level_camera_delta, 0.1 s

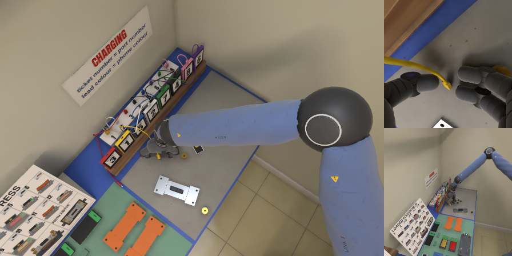R -134 1043 275, -20 98 -4, 96 21 20, 23, tips 0 -24 158, 15 22 160, -15 22 160. Base. Camera 1880, 1 94 35, 100 -1 0

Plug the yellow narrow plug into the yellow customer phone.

R500497500500500499500t500500500i500500500m500500500 B500500500
